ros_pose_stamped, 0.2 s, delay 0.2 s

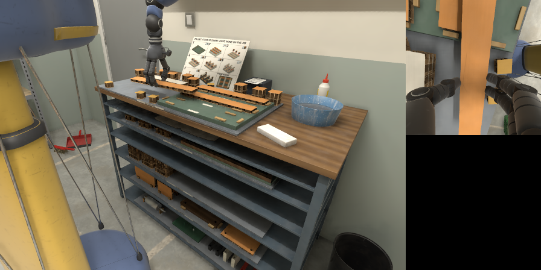R 567 -155 972, 0 0 -100, -96 26 0, 50, tips 0 -37 176, 15 36 178, -15 36 178. Base. Camera -479 -688 1267, 85 24 -46, 28 -96 1
pose: {position: {x: 0.5669, y: -0.1554, z: 0.9717}, orientation: {x: -0.607, y: 0.795, z: 0.001, w: 0.001}}
gripper: {position: 0.0504}
thumb: {thumb_x: 0.0000, thumb_y: -0.0372, thumb_z: 0.1760}
index: {index_x: 0.0152, index_y: 0.0358, index_z: 0.1777}
middle: {middle_x: -0.0152, middle_y: 0.0356, middle_z: 0.1777}
base: {forward: 0.0000, left: 0.0000, turn_left: 0.000}

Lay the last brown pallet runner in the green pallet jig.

pose: {position: {x: 0.5014, y: -0.2574, z: 0.9767}, orientation: {x: -0.585, y: 0.811, z: 0.004, w: 0.001}}
gripper: {position: 0.0351}
thumb: {thumb_x: 0.0000, thumb_y: -0.0209, thumb_z: 0.1719}
index: {index_x: 0.0152, index_y: 0.0228, index_z: 0.1747}
middle: {middle_x: -0.0152, middle_y: 0.0226, middle_z: 0.1747}
base: {forward: -0.0001, left: 0.0000, turn_left: 0.000}
